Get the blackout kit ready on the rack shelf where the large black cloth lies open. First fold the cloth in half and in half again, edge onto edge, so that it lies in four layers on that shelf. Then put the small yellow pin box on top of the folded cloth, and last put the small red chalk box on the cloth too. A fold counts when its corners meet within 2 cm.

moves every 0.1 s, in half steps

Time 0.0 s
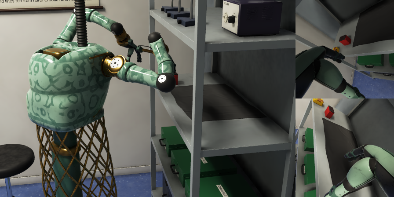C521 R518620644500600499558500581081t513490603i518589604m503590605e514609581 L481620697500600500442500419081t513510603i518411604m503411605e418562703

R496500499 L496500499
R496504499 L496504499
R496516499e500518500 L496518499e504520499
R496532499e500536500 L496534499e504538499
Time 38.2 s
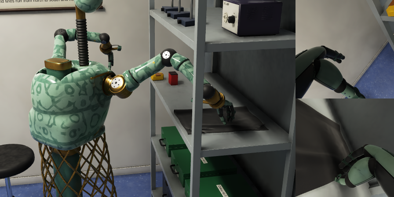C521 R577657604518598504570484570015t512526604i518553605m504554605e518593615 L446640754500600500499500400081t513510603i518411604m503411605e390591718

R422502499494474525500i500501500m500501500
R427508498495478523500e493490505
R433514498496482520500
R439526497497488512500
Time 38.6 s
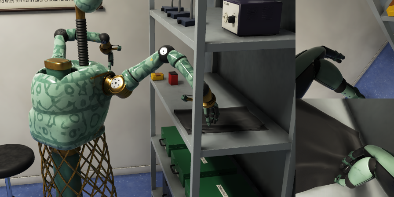C521 R561659604502600501559498580017t512525604i518554605m504554605e517591616 L446640754500600500499500400081t513510603i518411604m503411605e390591718

R446536496
R448530495
R452516494
R455506492
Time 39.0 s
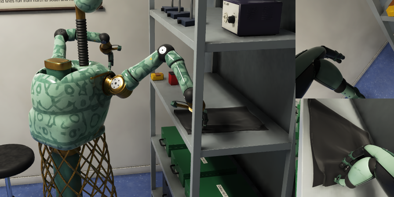C521 R550665603501600501558499582017t512525604i518554605m504554605e516589616 L446640754500600500499500400081t513510603i518411604m503411605e390591718

R453502492
R453500492
R457500493
R461498493
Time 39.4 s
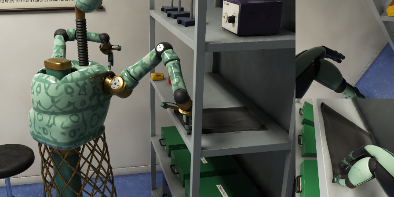C521 R541665601501600501558499582017t512525604i518554605m504554605e514587616 L446640754500600500499500400081t513510603i518411604m503411605e390591718

R466492495t500497500i500503500m500502500
R484478497
R506468501t500496500i500504500m500504500
R531474509t500496500i500504500m500504500
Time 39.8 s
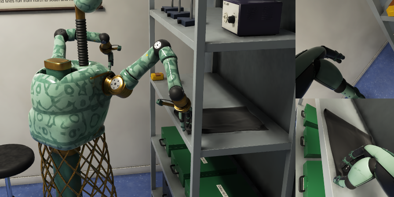C521 R538661601500600501558499582023t512522604i518557605m504557605e512585618 L446640754500600500499500400081t513510603i518411604m503411605e390591718

R544484514
R530494511
hold
hold
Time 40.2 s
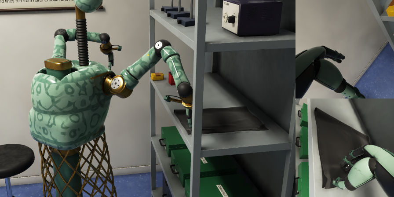C521 R544659603500600501558500582028t512519604i518560605m504560605e513586619 L447641754500600500499500400081t513510603i518411604m503411605e390591718

hold
hold
R498500500
R500500498
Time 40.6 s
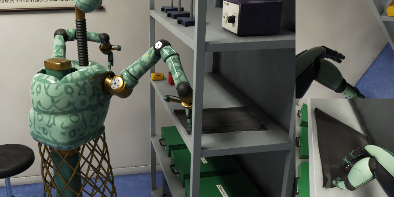C521 R544659603500600501558499582028t512519604i518560605m504560605e513586619 L446640754500600500499500400081t513510603i518411604m503411605e390591718

R500500498
hold
hold
hold
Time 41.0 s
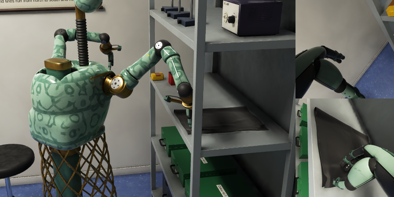C521 R545659603500600501558499582028t512519604i518560605m504560605e513586619 L446640754500600500499500400081t513510603i518411604m503411605e390591718

R493512494498500500500
R490524492
R491528494
R493526496
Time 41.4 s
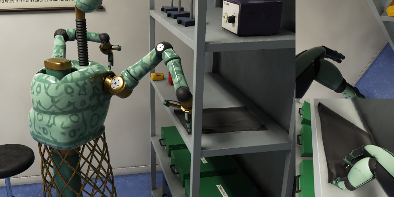C521 R543664602500600500558500582028t512519604i518560605m504560605e514588617 L446640754500600500499500400081t513510603i518411604m503411605e390591718

R495518497
R496512499t501503500i500497500m500497500
R500506502t501511498i500494499m500497499
R502506502t503523493i499487497m500493498
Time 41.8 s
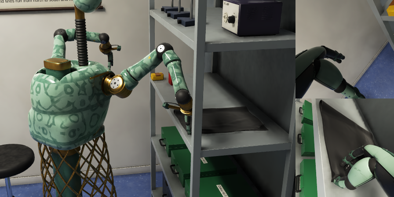C521 R543666602500600500558500582020t513524604i518556605m504557604e515589617 L446640754500600500499500400081t513510603i518411604m503411605e390591718

R503506505500502500500t505535485i499479492m500489496
R503504505t505533481i499478490m500487495
R503500503t504525485i500481491m500490497
R502500502t504525485i499480491m500492498
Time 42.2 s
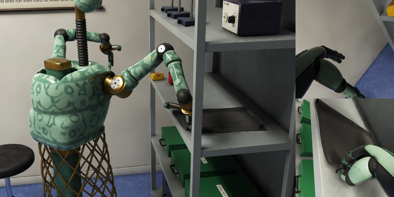C521 R544667603500600500558500581000t514539600i518550603m503547602e515589617 L446640754500600500499500400081t513510603i518411604m503411605e390591718

R501502504t504525485m501493498
R501502506t505525483i499477489m501492497
R503502507t505526482i500476488m501491496
Rt505527482m501490496
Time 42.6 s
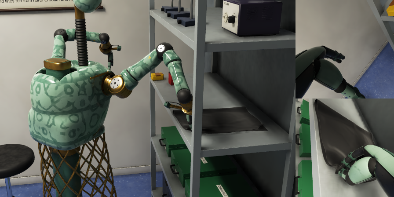C521 R545666604500600500558500581000t514539600i518550604m504547603e515589618 L446640754500600500499500400081t513510603i518411604m503411605e390591718

Ri498476488
R500502500i498475488m500490496
R504490501500502498500t504528481i498475487
R508478502500506498500t504529481m500489495
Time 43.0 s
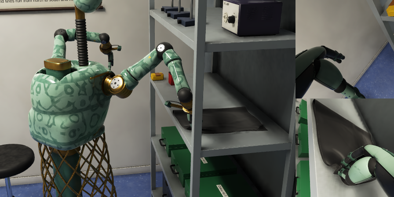C521 R546665604501600500559499580000t514539601i518549605m503545603e515588619 L446640754500600500499500400081t513510603i518411604m503411605e390591718

R514470501503510497500t505530480i498474486
R518468502503512495500e487486503
R510478500503508497500m501490495
Rt505530479i498473485m501489494
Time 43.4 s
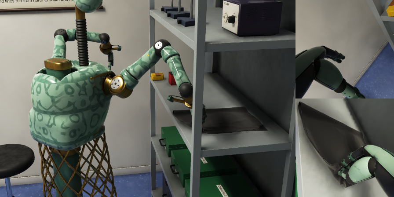C521 R549660605503600502564497576000t513539601i518550605m502544603e512586620 L446640754500600500499500400081t513510603i518411604m503411605e390591718

hold
R498500500t505530479i498472485m503491496
hold
Rt505530479
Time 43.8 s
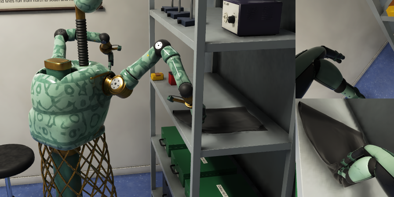C521 R550660605503600502564497576000t515540601i519550606m504543603e512586619 L446640754500600500499500400081t513510603i518411604m503411605e390591718

Rt504531478m501490494
Ri497471484
hold
hold
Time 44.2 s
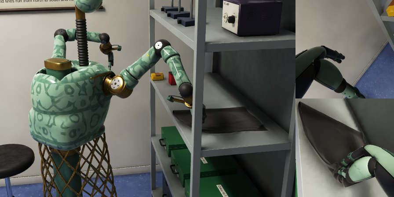C521 R549660605503600502564497576000t515541601i518550606m502541602e512586619 L446640754500600500499500400081t513510603i518411604m503411605e390591718

hold
Rm502493496
hold
Rm502494497
Rt504529479i497469483
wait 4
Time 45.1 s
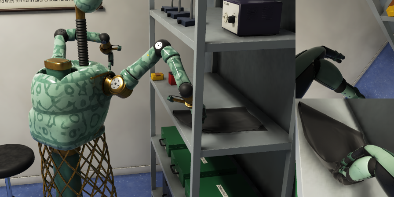C521 R549660605503600502564497576000t514544600i519551606m503538601e512586619 L446640754500600500499500400081t513510603i518411604m503411605e390591718

R514484501502512490500i497468482
R532468503504522480500
R538464504507526477500
R540468505507528477500
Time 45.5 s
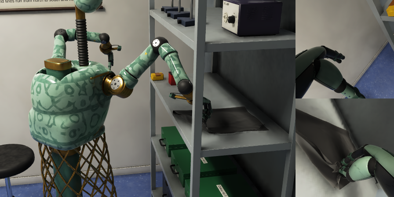C521 R557654606517598504574485565000t514544600i518551606m503538601e510583621 L446640754500600500499500400081t513510603i518411604m503411605e390591718

R542474505507528479500
R544476506506528481500m502494496
R544480506507528479500
R544484506507528479500
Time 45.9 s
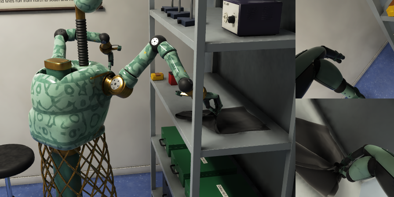C521 R568649607532595504583470547000t514544600i518551606m503538602e508582623 L446640754500600500499500400081t513510603i518411604m503411605e390591718

R542486505507528479500
R542488505506528481500
R544492506508528481500
R546494504510528484500
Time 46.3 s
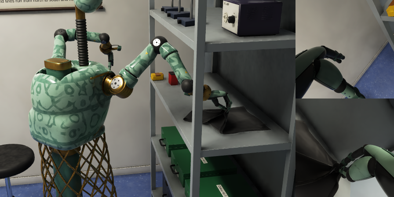C521 R579647608545589501586456527000t514544600i518551606m503539602e509584627 L446640754500600500499500400081t513510603i518411604m503411605e390591718

R548498504511530486500
R550502505513530488500
R552504505516530493500
R552508505517530496500
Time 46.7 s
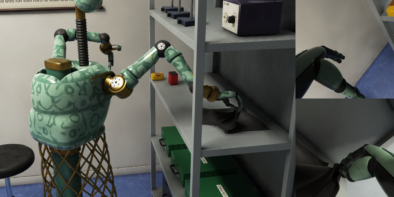C521 R591648610551586499586449502000t514544600i518551606m503539602e513589630 L446640754500600500499500400081t513510603i518411604m503411605e390591718

R552512505518530494500
R552516505516530493500
R552520505515530495500
R552526505517528496500
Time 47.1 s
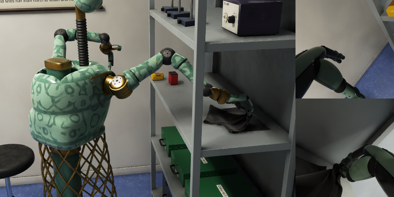C521 R603652611553585498582448476000t514544600i518551606m502539602e518597634 L446640754500600500499500400081t513510603i518411604m503411605e390591718

R550532505517528496500
R544532504515524495500
R524520503509514498500
R504506501
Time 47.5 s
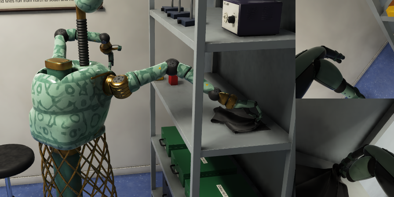C521 R611658612554584498577450460000t514544600i519551606m502539602e523609636 L447640754500600500499500400081t513510603i518411604m503411605e390591718

hold
hold
hold
R498498500
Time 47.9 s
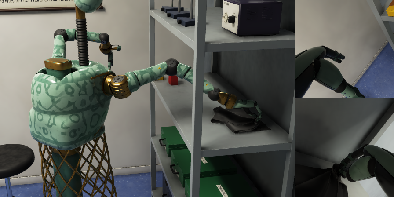C521 R611658612554584498577449460000t514544600i519551606m502539602e523609636 L446640754500600500499500400081t513510603i518411604m503411605e390591718

R494500499
R484500497
R477500495
R475500494
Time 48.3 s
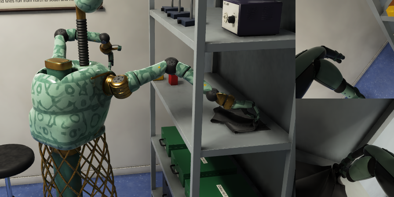C521 R608659611555584498577449460000t514544600i519551606m502539602e522608637 L446640754500600500499500400081t513510603i518411604m503411605e390591718

R479500495
hold
R496500499
hold
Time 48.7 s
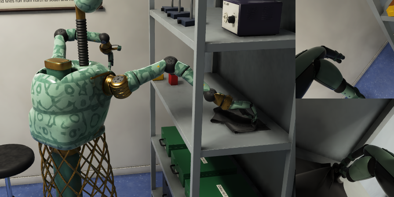C521 R607659611554584498577449461000t514544600i519551606m502539602e521607638 L446640754500600500499500400081t513510603i518411604m503411605e390591718

hold
hold
hold
hold
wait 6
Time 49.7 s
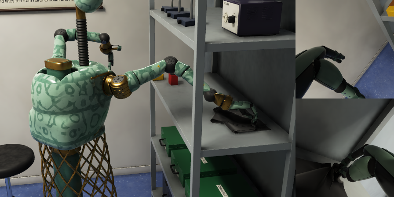C521 R607659611554584498577449460000t514544600i519551606m502539602e521607638 L446640754500600500499500400081t513510603i518411604m503411605e390591718

hold
hold
R507500504
R519502508t505527480i497468483
